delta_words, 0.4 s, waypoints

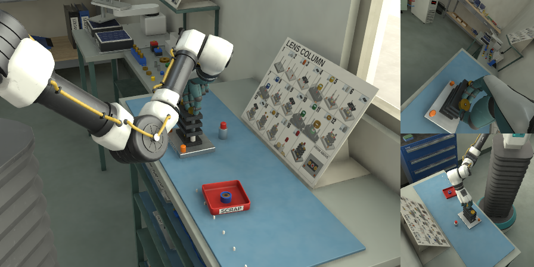R -14 581 1125, 0 100 0, -41 0 91, 20, tips 15 29 124, 24 64 125, 6 63 125, -10 43 56, -22 42 51. Base. Camera 1593, 1 51 86, 100 -1 0

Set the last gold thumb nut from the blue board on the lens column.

R away 1 cw 52 close 14t500510498i499495499m500494498r500500500l501499501 B500500500
